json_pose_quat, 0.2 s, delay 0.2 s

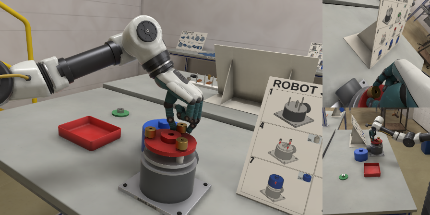R 565 -621 148, 0 0 -100, 41 -91 0, 12, tips 15 27 124, 15 64 125, 6 43 74, -10 40 66, -22 39 60. Base. Camera 79 -900 387, 77 54 -33, 60 -80 8
{"arm": {"position": [0.565, -0.621, 0.148], "rotation": [0.001, -0.978, -0.209, 0.000], "gripper": 0.012, "thumb": [0.015, 0.027, 0.124], "index": [0.015, 0.064, 0.125], "middle": [0.006, 0.043, 0.074], "ring": [-0.010, 0.040, 0.066], "little": [-0.022, 0.039, 0.060]}, "base": [0.000, 0.000, 0.000]}

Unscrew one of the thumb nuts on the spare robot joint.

{"arm": {"gripper": 0.000, "thumb": [0.016, 0.036, 0.122], "index": [0.016, 0.056, 0.123], "middle": [0.007, 0.043, 0.068], "ring": [-0.010, 0.040, 0.060], "little": [-0.021, 0.040, 0.056]}}
